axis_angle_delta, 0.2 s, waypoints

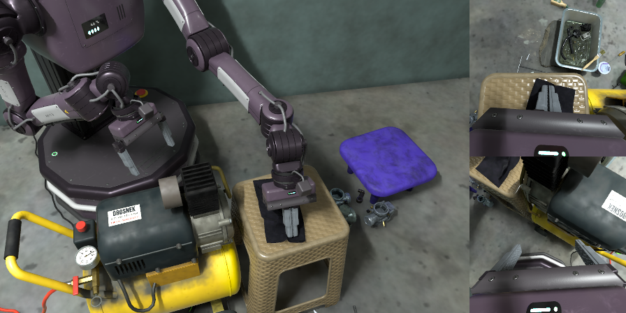R 345 -112 464, 34 0 -94, 0 -100 0, 110. L 706 -39 378, 35 -31 -89, -64 -77 2, 2. Camera 936 -497 1187, -44 51 -74, 78 62 -3

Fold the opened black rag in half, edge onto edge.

right position: 0.0 0.0 0.0
left position: -0.1 0.0 -0.2; rotation: 0.25 0.95 0.19 0.2; gripper: 1.7
